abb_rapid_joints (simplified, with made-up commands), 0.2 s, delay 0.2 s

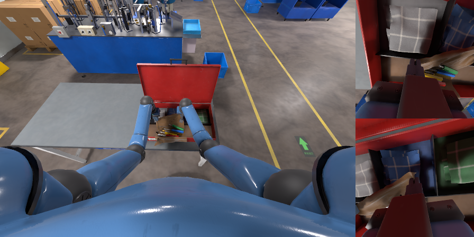R joints -19 27 63 -2 -74 20, 634 -35 872, 28 7 -96, -1 -100 -7, 2. L joints -3 22 76 6 -94 2, 585 164 888, 7 -11 -99, -3 -99 11, 4. Torso joints 759. Base. Head 0 58. Camera 99 0 1671, 53 0 -85, 0 -100 0
T_ROB_R: MoveAbsJ [-18.6,27.5,63.4,-1.6,-74.1,19.7], v10, fine, tool0;
T_ROB_R: g_MoveTo 2.4;
T_ROB_L: MoveAbsJ [-3.2,22.2,75.9,6.0,-93.8,2.4], v10, fine, tool0;
T_ROB_L: g_MoveTo 3.7;
Set_torso [759.2];
Set_base [0.0,0.0,0.0];
Set_head [-0.1,58.0];

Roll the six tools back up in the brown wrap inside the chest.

T_ROB_R: MoveAbsJ [-18.5,27.7,62.9,-1.6,-73.5,19.7], v10, fine, tool0;
T_ROB_R: g_MoveTo 0.0;
T_ROB_L: MoveAbsJ [-3.3,22.1,76.0,5.7,-93.4,2.5], v10, fine, tool0;
T_ROB_L: g_MoveTo 1.6;
Set_base [0.0,0.1,0.0];
